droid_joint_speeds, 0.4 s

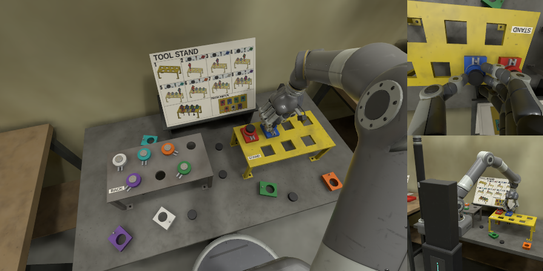R joints 31 37 4 88 -15 66 -136, 607 -259 199, 2 9 -100, 3 100 9, 31, tips 0 -26 175, 30 21 176, 0 28 178, -30 21 177. Torso joints 756. Base. Camera 222 151 839, 52 -14 -84, -27 -96 0

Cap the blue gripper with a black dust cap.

[0.00, 0.00, 0.00, 0.00, 0.00, 0.00, 0.00, 0.78, 0.000, -0.016, 0.003, 0.000, 0.004, 0.000, 0.000, 0.028, 0.007, 0.000, 0.003, 0.001, 0.000, 0.000, 0.000, 0.000]
